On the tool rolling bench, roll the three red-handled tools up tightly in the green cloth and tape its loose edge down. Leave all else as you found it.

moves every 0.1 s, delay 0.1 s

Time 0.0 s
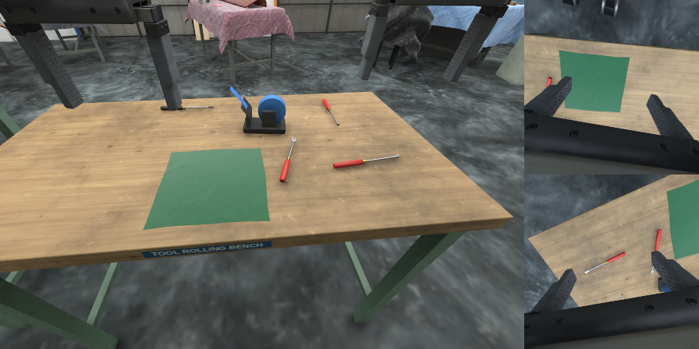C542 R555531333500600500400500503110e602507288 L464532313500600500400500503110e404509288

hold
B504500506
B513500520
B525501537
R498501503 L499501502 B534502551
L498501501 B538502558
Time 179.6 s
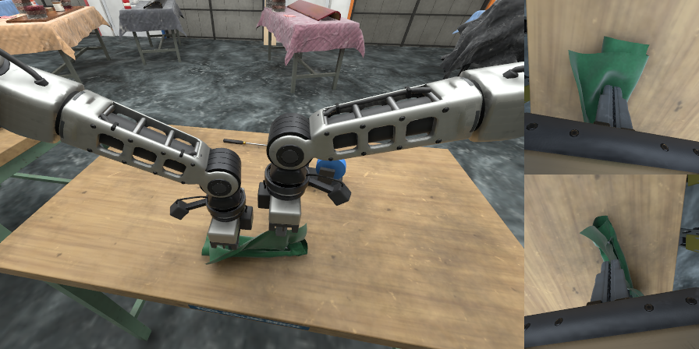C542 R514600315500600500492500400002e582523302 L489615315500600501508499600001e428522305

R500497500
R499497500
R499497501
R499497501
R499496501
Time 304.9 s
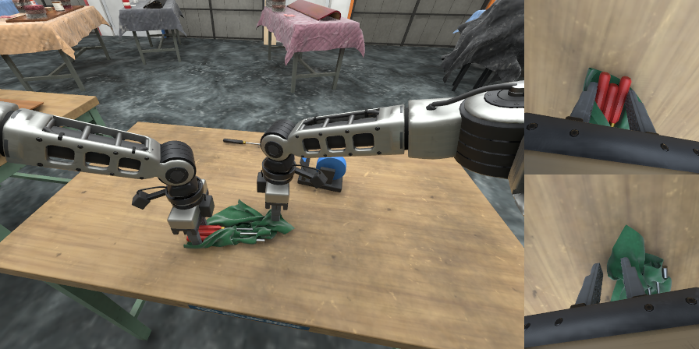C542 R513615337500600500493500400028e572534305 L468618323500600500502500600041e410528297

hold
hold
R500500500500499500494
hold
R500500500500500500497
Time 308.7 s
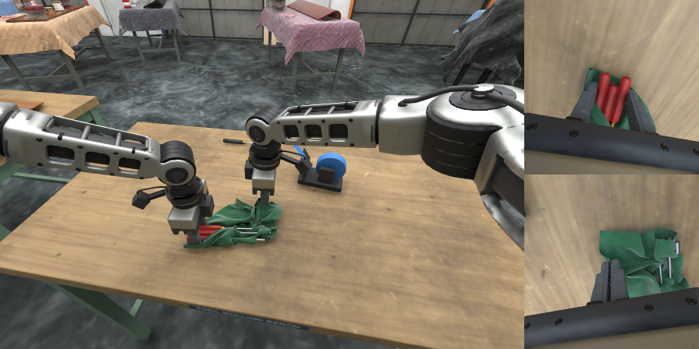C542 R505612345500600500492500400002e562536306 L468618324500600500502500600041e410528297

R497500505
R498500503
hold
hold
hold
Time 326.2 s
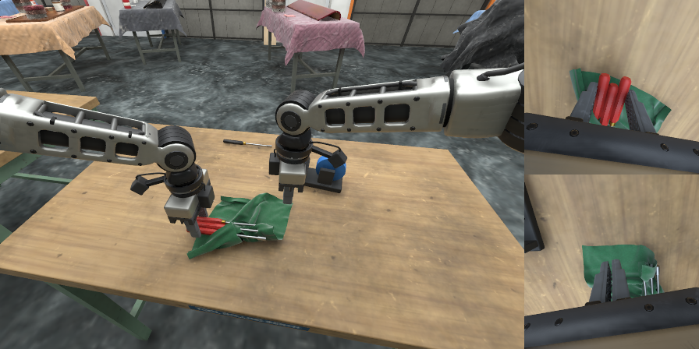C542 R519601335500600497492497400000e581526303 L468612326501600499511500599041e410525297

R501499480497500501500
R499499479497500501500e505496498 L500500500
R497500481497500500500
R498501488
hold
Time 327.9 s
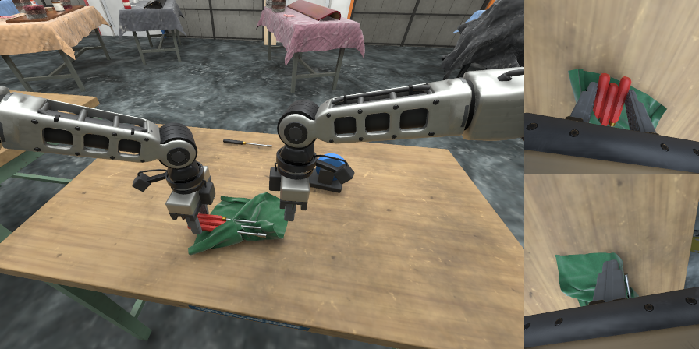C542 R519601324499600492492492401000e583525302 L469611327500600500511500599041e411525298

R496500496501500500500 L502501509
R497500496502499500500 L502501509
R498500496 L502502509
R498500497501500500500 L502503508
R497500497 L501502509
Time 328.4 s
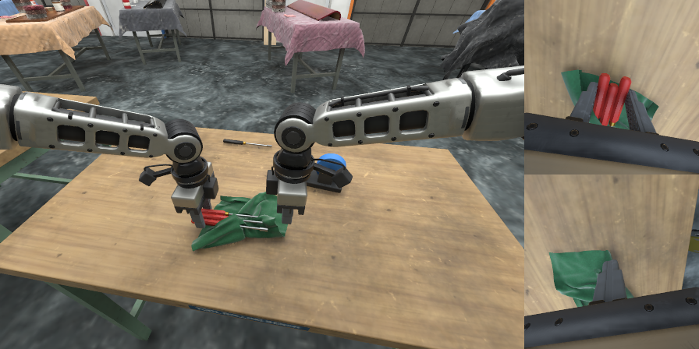C542 R517601322499600494492494400000e582525302 L470613332500600499511501599041e414527299

R497500496501500500500 L502501509
R497500497502500500500 L502501509
R497501497 L501501509
R497501497501500500500 L501501509
R497501496501500500500 L502501509
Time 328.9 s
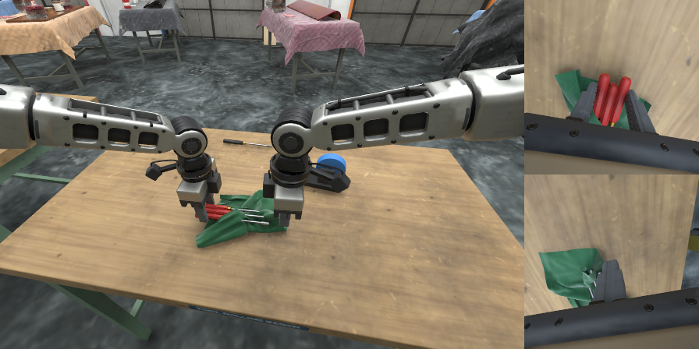C542 R516601320499600496492496400000e582524302 L470613337500600499511500599041e416528301

R497500496501500500500 L502501509
R497500496501500499500 L502502508
R497501496502500499500 L502502508
R497502496 L502501509
R498501496501500500500 L502501509e507499503
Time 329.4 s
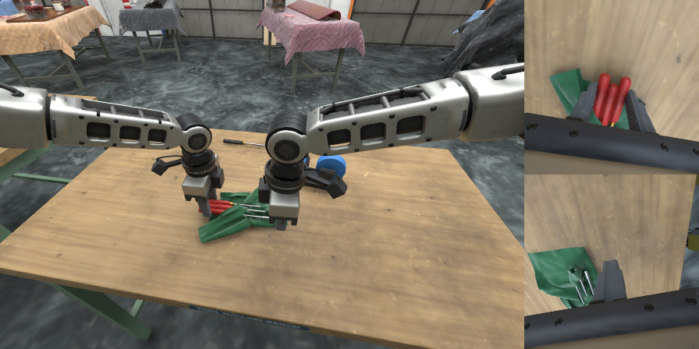C542 R514602318500600499492499400000e580524303 L471614342501600499511501599041e419530302

R498500497 L502501508
R498500498 L501500505
L500500502
L500500501
hold
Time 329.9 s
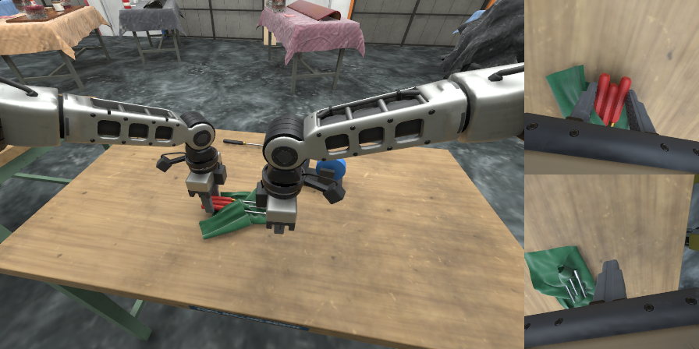C542 R513602317500600500492500400000e580524303 L472615345500600500511500599041e421530303

hold
hold
hold
hold
hold
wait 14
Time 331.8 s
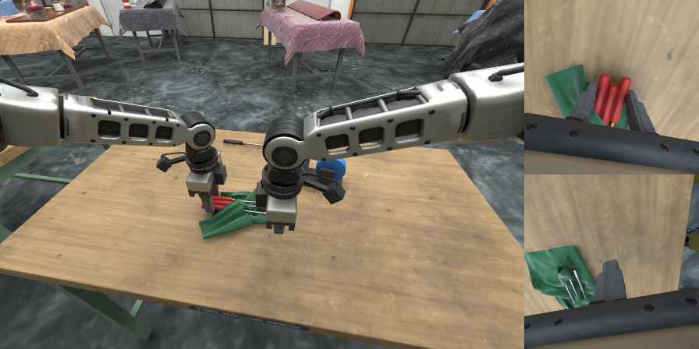C542 R513602317500600500492500400000e580524303 L472615345500600500511500599041e421530303

hold
hold
hold
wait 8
R497505509504500500500
R494510518507500500500
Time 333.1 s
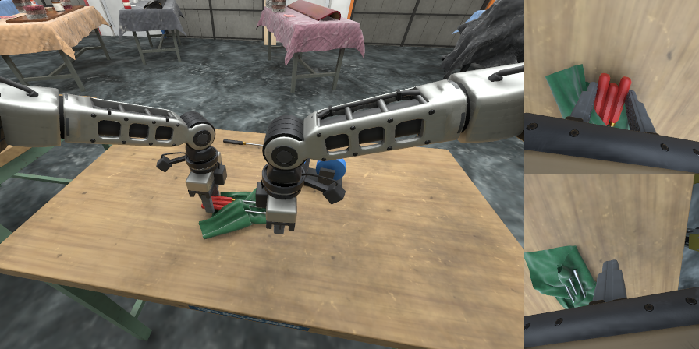C542 R513603318500600502492502400000e579524303 L472615345500600500511500599041e421530303

R492511520508500499500
R493511519508500499500e487501503
R494511516508500500500
R495510514507500500500
R496510511505500499500
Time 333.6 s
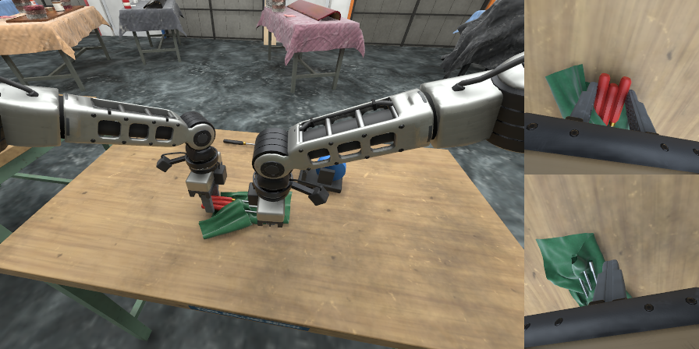C542 R509609328501599516492516402000e573526305 L472615345500600500511500599041e421530303

R496511510504500499500
R497511509504500500500
R497510508503500500500
R498509506503500500500
R499508504503500500500
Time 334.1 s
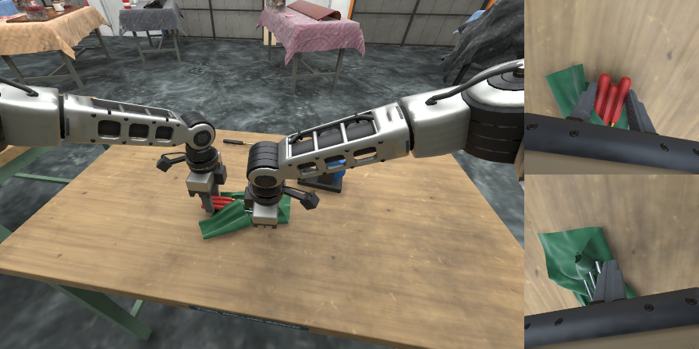C542 R507615332502597523493523403000e569530305 L472615345500600500511500599041e421530303

R500507503
R500507502
R500507500
R500506500
R500504500
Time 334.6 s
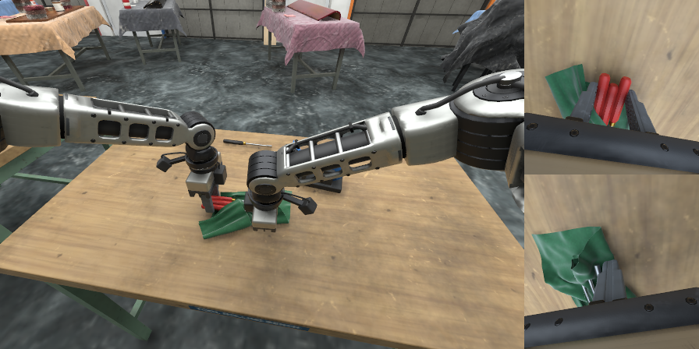C542 R507619333502597524493524403000e568532305 L472615345500600500511500599041e421530303

R500502500
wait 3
R500503499 L500500501
R500503498 L500500502
R500502497 L500500502
R500503496 L501500503
R500503495 L501499504
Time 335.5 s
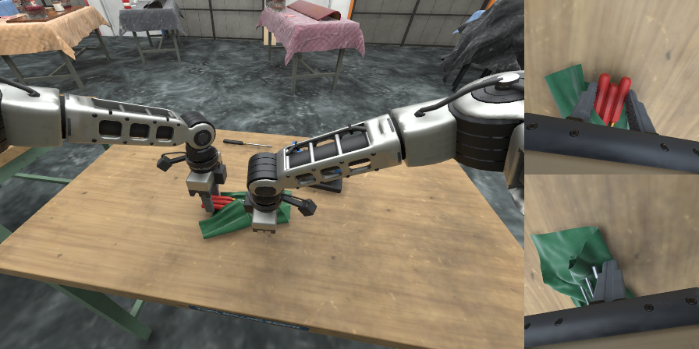C542 R507619333502597524492524403000e568532305 L472615346500600500511500599041e422530304

R501503493 L501498504
R501503493 L500499504
R501502493 L500499505
R500502491e499497500 L501499504
L501499502
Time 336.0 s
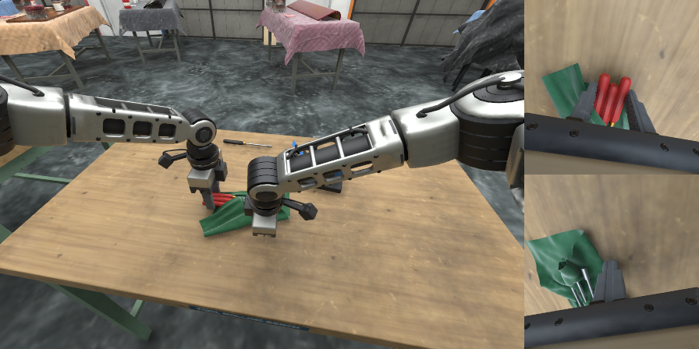C542 R507619330502597525493525403000e569531305 L472615348501600500511500599041e423531304

R500502495
hold
hold
hold
hold
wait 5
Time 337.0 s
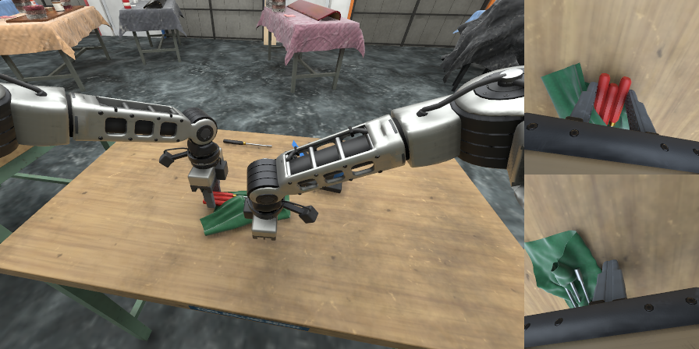C542 R507619329502597525493525403000e568531305 L472615348500600500511500599041e423531304

hold
R500499498497500500500
R500497499494500500500
R500494502493500501500
R500493503493500501514
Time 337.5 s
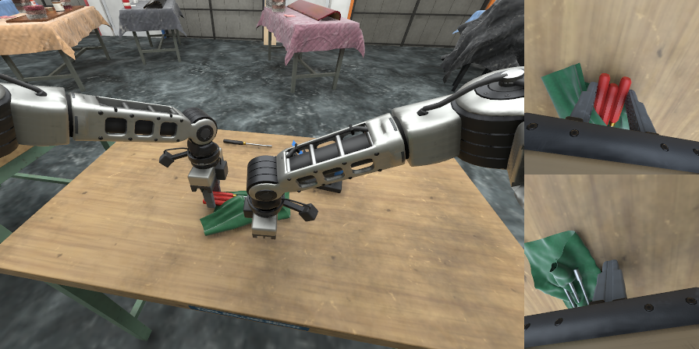C542 R507618329502598519493519402000e569531305 L472615348500600500511500599041e423531304

R501493505493500501509
R500493506494500501500
R500493507494500500508
R500494508494500500516
R500495506494500501500
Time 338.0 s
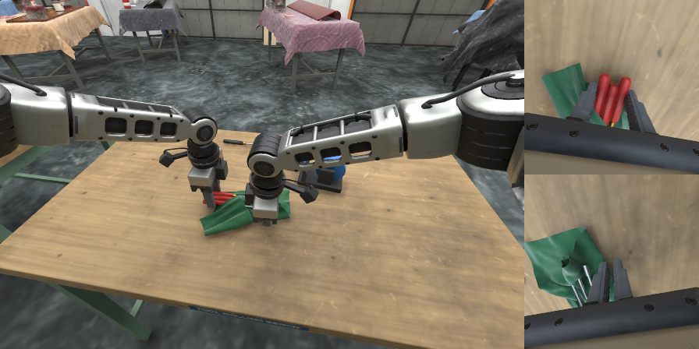C542 R507614332501600506492507400023e569532305 L472615348500600500511500599041e423531304

R500497504494500501500
R500500502
R499504500
R499507500
R500509501
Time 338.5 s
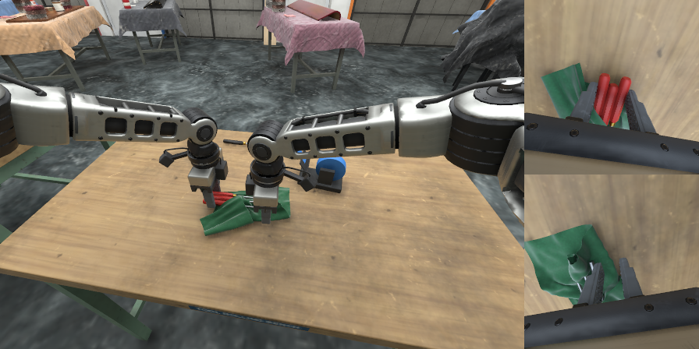C542 R507614334500600500492500400024e568534305 L472615348500600500511500599041e423531304

R500510500
R501510500
R501508500
R500505500
hold
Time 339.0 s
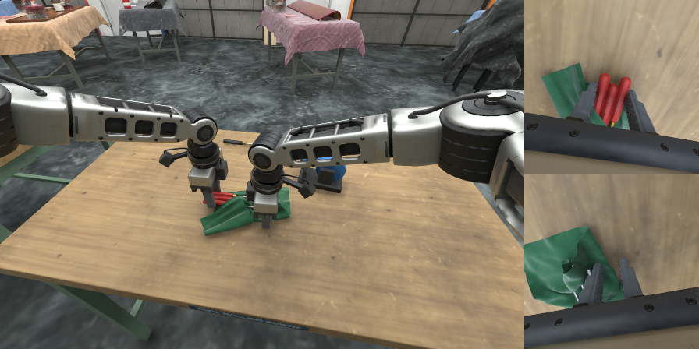C542 R507619334500600500492500400024e568537305 L472615348500600500511500599041e423531304

hold
R500501500500500500496
hold
R500501499500500500493
Re500497500 L500499500500500500500
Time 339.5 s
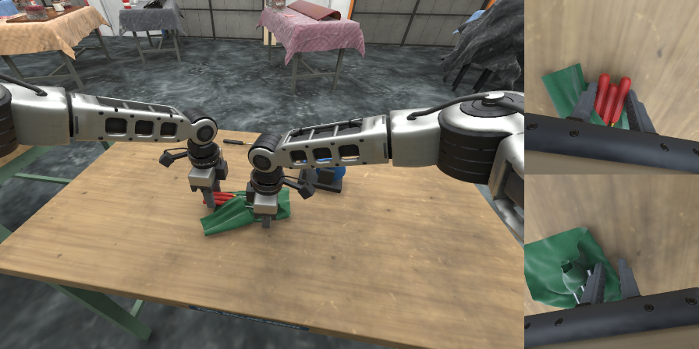C542 R507619334500600501492501400016e568537305 L472615348500600500511500599041e423531304

hold
hold
R501501500
R501501500499500500496
hold
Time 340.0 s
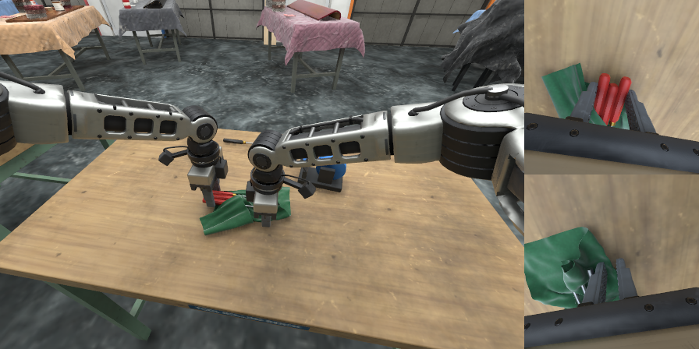C542 R507618334500600501492501400012e567535306 L472614348500600500511500599041e423530304

hold
R500501500500500500497
R500501500500500500497
R500501499500500500497
hold
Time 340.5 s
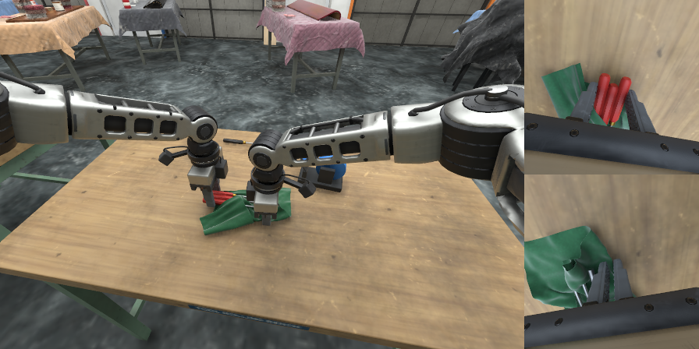C542 R507618334500600500492500400004e567535306 L472614348500600500511500599041e423530304

R500502500500500500504
R500501500500500500497
hold
hold
hold
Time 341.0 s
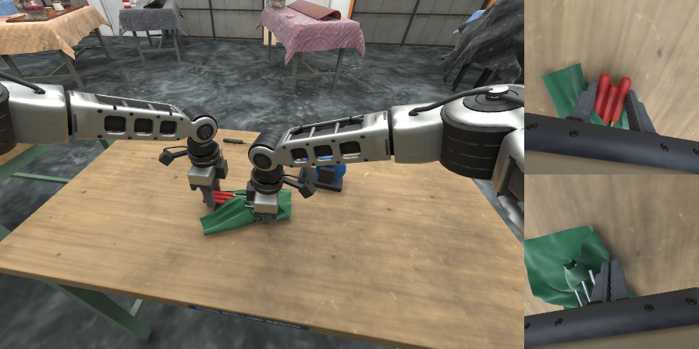C542 R507618334500600501492501400002e567535306 L472614348500600500511500599041e423530304

hold
hold
hold
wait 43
R500499499
R501497499
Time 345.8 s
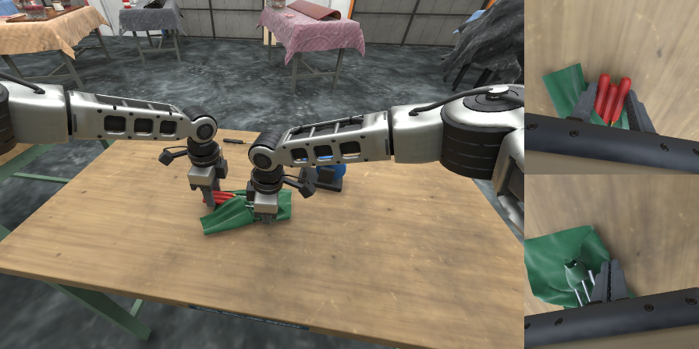C542 R507618334500600500492500400002e568535306 L472614348500600500511500599041e423530304

R501495499
R500495498
R500495498
R501495498
R501495498
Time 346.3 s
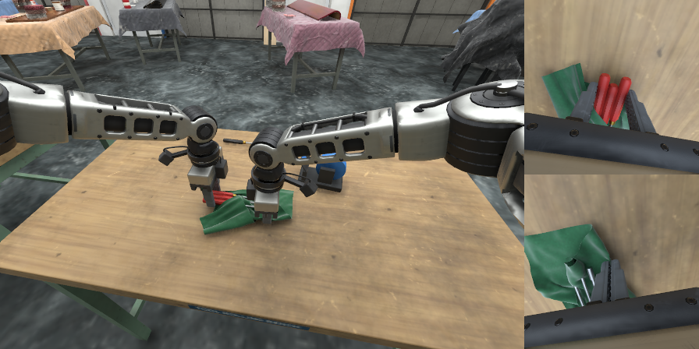C542 R507616333500600501492501400002e569534305 L472614348500600499511500599041e423530304

R500495497
R500495497
R500495496
R500496496 L500500501
R500497496
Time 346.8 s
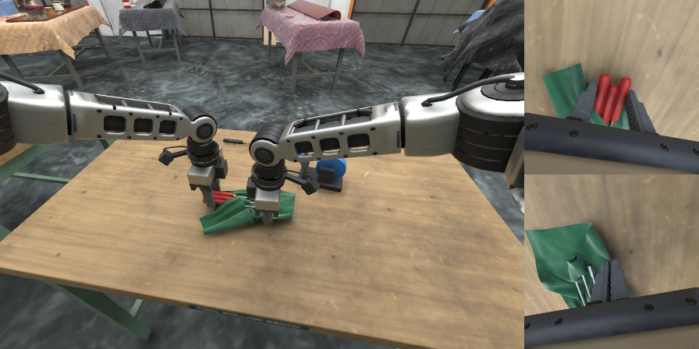C542 R508613332500600501492501400002e570532305 L472614348500600499512501599041e423530304

R500497496
R500497495
R500497494
R500497494
hold
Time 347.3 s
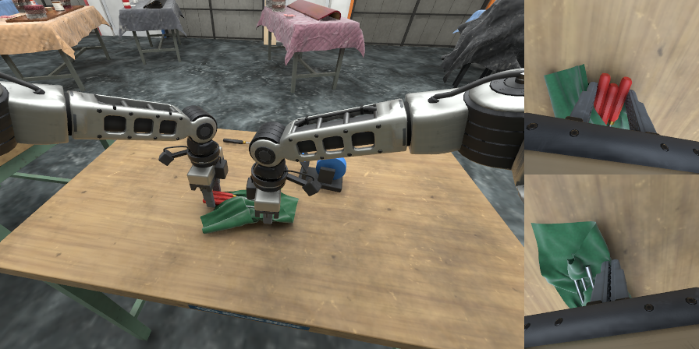C542 R508612329500600501492501400002e571531305 L472614348501600499513501599042e423530304

hold
hold
hold
hold
hold
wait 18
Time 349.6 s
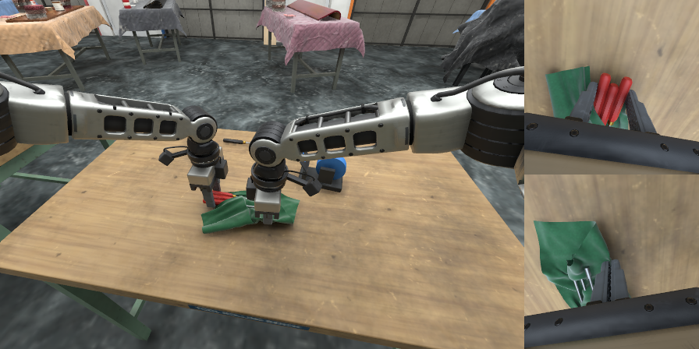C542 R508611329500600501492501400002e571531305 L472614348500600499512501599042e423530304

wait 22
R503502500
R507503502
R509503504
R509502505
R508502504
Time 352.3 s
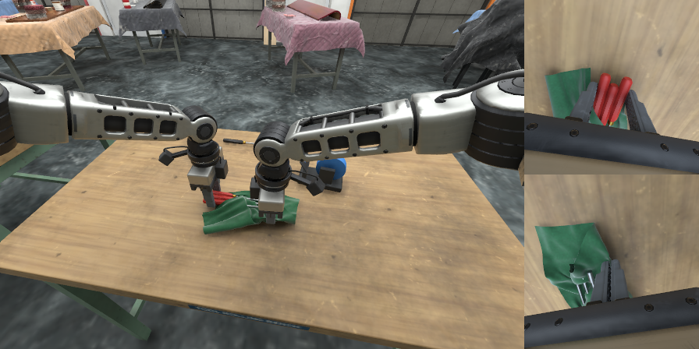C542 R510612331499600501492501400002e573531305 L472614348501600499512501599042e423530304

R508503504e502498500
R509503505
R510503506
R510505505
R510504505
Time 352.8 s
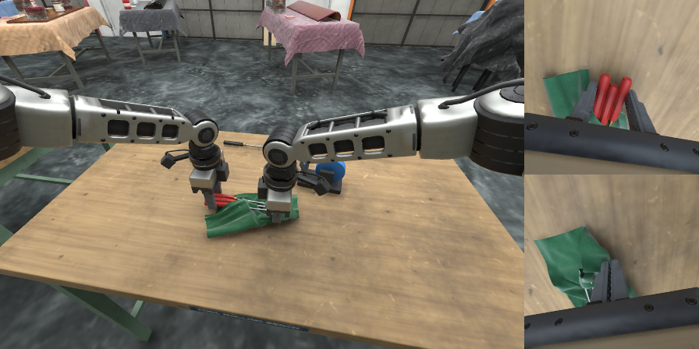C542 R514615333499600501493501400002e575533304 L473616348501600499512501599042e423532304

R510503505
R511503506
R511504505
R511504504
R510503504
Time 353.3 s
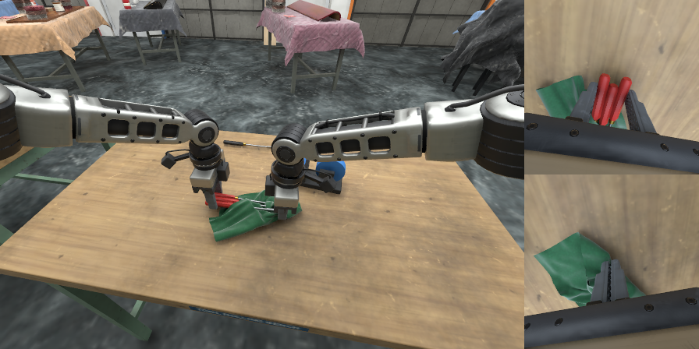C542 R518616336499600501492501400002e578534304 L473616348501600499511501599041e423531304

R508501503
R508501503
R508502503
R508502502
R509502501
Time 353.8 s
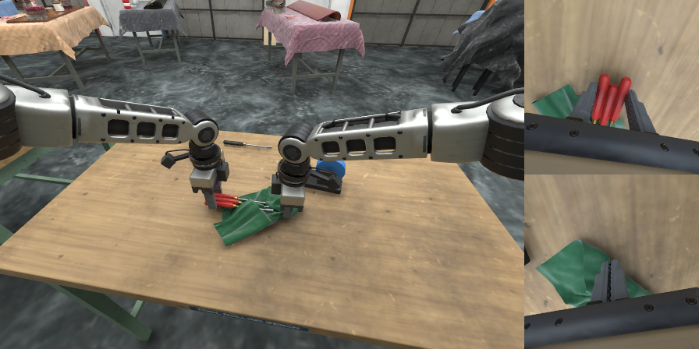C542 R521617338499600501493501400002e579535304 L473616348501600499512500599041e423531304

R509502501
R509502501
R509502500
R509502499
hold
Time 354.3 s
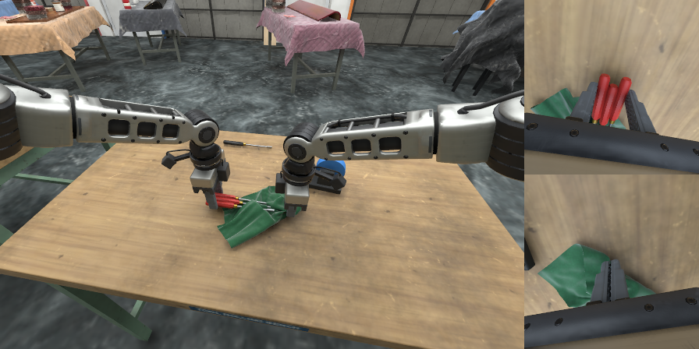C542 R522617339498600501493501400002e581535303 L474616348502600499512501599041e423532304

hold
hold
hold
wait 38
R504501500
R501501500
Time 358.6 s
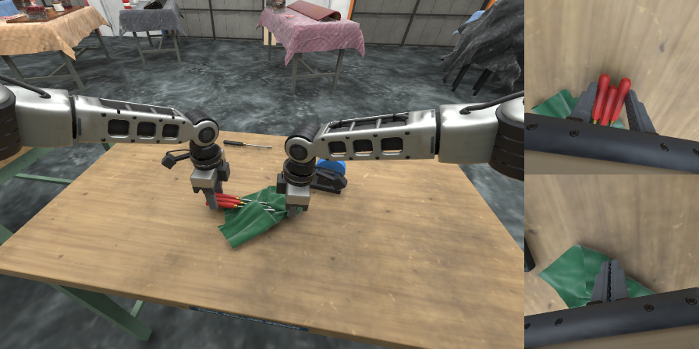C542 R523617339498600501493501400002e581535303 L474616348502600499512501599041e423532304

R498501500
R497501500
R496501499
R496500499
R498500500
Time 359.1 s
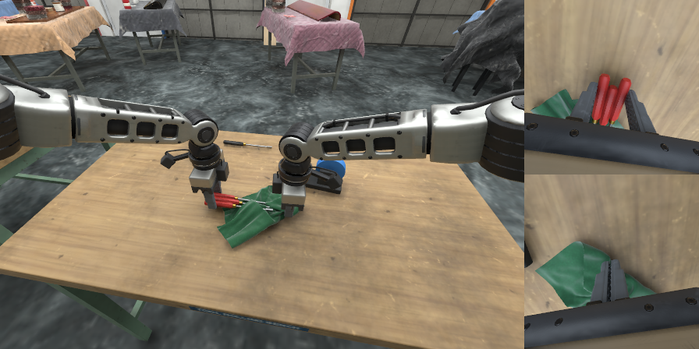C542 R520617338499600501493500400002e578535304 L473616348501600499511500599041e423531304

hold
hold
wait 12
R499500499
R496499497
R492498495
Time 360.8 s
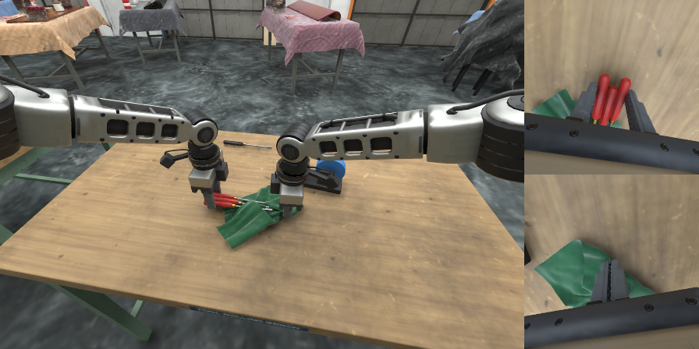C542 R520617338500600500492500400002e577535304 L472616348500600499511500599041e423531304

R490498495
R491498494
R492499494
R492499495
R492498495
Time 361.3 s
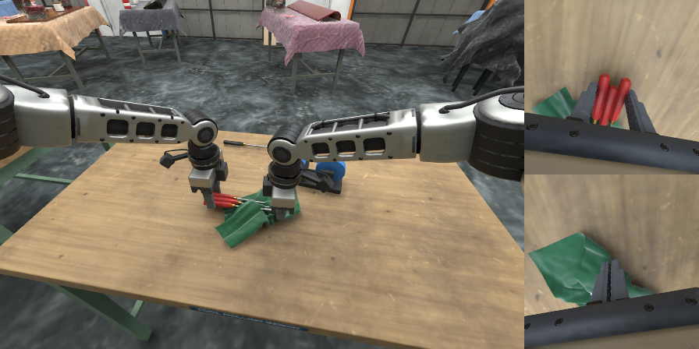C542 R515616335500600500492500400002e575535305 L472616348500600500511500599041e423531304

R492498494
R493498495
R493498495
R493499495
R494499494
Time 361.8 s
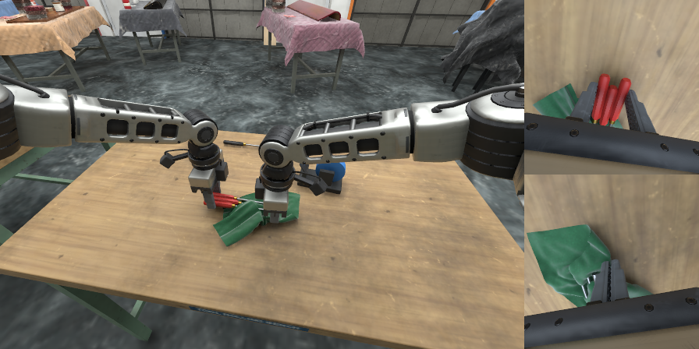C542 R511615332500600501492501400002e573534305 L472616348500600499512501599041e423531304

R495498494499500500500
R495498495
R495498495
R495498494e497495501
R496498493
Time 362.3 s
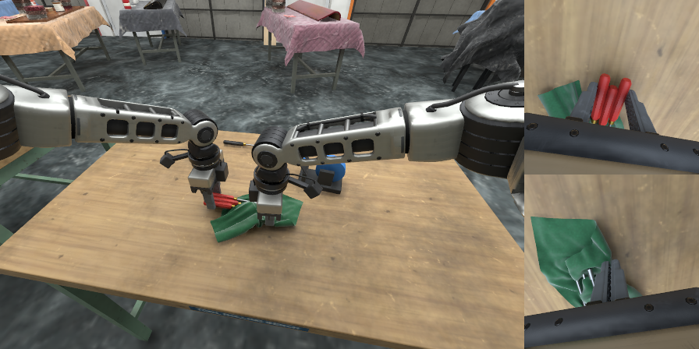C542 R508614330500600500492500400002e571533305 L472616348500600499513501599041e423531304

R496499493
R496499494
R496499494
R497499493
R497499493
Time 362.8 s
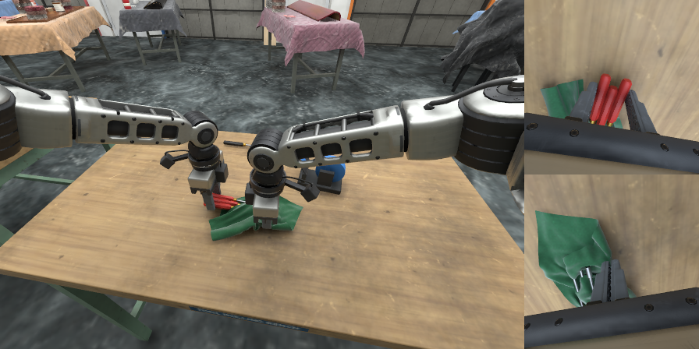C542 R507614327500600501492501400002e570533305 L472616348500600499514501599043e423532304

hold
hold
R499500498
hold
hold
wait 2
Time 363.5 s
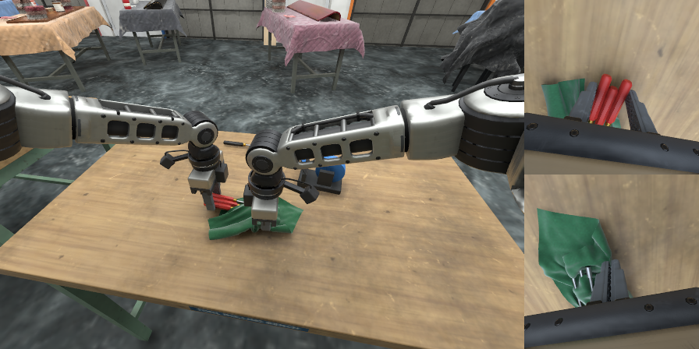C542 R507614326500600501492501400002e570533305 L472616348500600499513501599043e423532304

hold
hold
hold
hold
hold
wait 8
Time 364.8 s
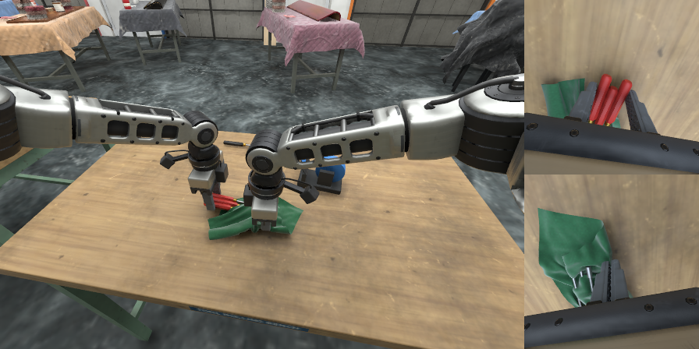C542 R507614326500600500492501400002e570533305 L472616348500600499513501599043e423532304

hold
hold
hold
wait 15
R500501501
R501501503
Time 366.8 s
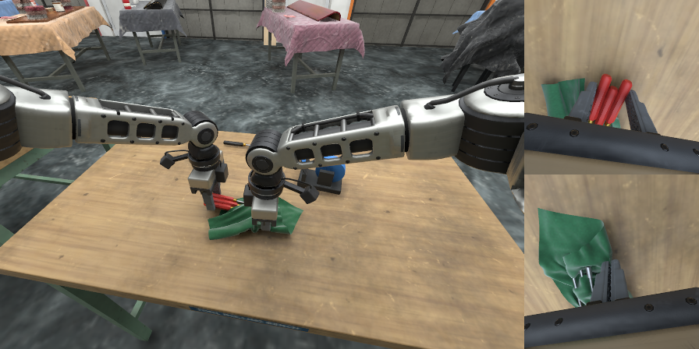C542 R507614327500600500492500400002e570533305 L472616348500600499513501599043e423532304

R501501505
R501501506
R501500506
R501500506
R501500504
